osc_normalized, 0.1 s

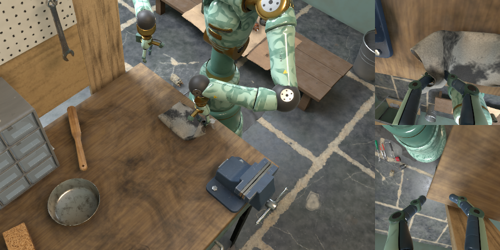R 225 -190 895, 0 0 -100, 91 42 0, 32, tips 0 -22 96, 0 22 97. L 309 167 897, -4 18 -98, 1 -98 -18, 0, tips 0 11 95, 0 1 95. Camera 919 584 1904, -46 -36 -81, -68 73 6

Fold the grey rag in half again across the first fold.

[0.001, -0.003, -0.001, 0.000, 0.000, 0.000, 0.22, 0.000, 0.000, 0.000, 0.000, 0.000, 0.000, -0.003, -0.075, 0.036, 0.066, 0.022, 0.005, 1.00, 0.000, 0.000, 0.000, 0.000, 0.000, 0.000]
